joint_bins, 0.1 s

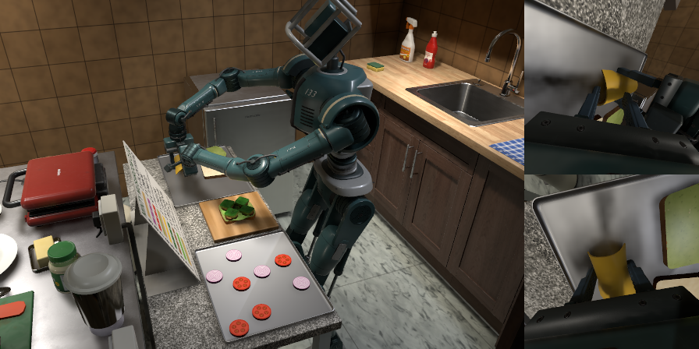R joints 78 39 -95 74 -96 76 117, 544 -252 16, 0 0 -100, -99 -16 0, 54. L joints 62 -3 -77 53 -90 42 -131, 534 -200 37, 12 -76 -64, 10 -64 77, 40. Torso joints 455. Base. Camera 601 1332 915, -21 -83 -52, -97 24 0

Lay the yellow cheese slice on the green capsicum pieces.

128 128 128 128 128 128 128 126 128 123 129 121 129 128 125 93 128 128 128 128
